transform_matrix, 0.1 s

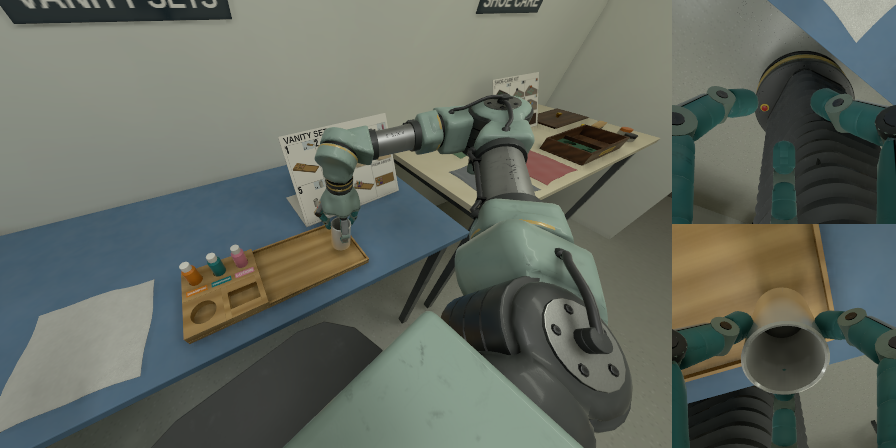R 421 -323 118, 6 -9 -99, -83 -55 0, 49, tips 0 -33 146, 28 16 146, -27 16 146. L 365 300 198, 0 1 -100, 83 -55 -1, 43, tips 0 30 147, 25 -15 147, -26 -15 147. Base. Camera 90 -50 558, 56 -44 -70, -61 -79 0
right matrix: 0.547 -0.835 0.062 0.421 -0.829 -0.551 -0.094 -0.323 0.112 0.000 -0.994 0.118; gripper: 0.049; thumb: 0.000 -0.033 0.146; index: 0.028 0.016 0.146; middle: -0.027 0.016 0.146
left matrix: 0.551 0.834 -0.003 0.365 0.834 -0.551 0.005 0.300 0.003 -0.005 -1.000 0.198; gripper: 0.043; thumb: 0.000 0.030 0.147; index: 0.025 -0.015 0.147; middle: -0.026 -0.015 0.147
base: 0.000 0.000 0.000

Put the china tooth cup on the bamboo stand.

right matrix: 0.547 -0.835 0.061 0.429 -0.830 -0.551 -0.087 -0.252 0.106 -0.003 -0.994 0.122; gripper: 0.034; thumb: 0.000 -0.018 0.141; index: 0.009 0.005 0.139; middle: -0.009 0.007 0.139
left matrix: 0.551 0.834 -0.002 0.365 0.834 -0.551 0.005 0.301 0.003 -0.004 -1.000 0.198; gripper: 0.044; index: 0.026 -0.015 0.147
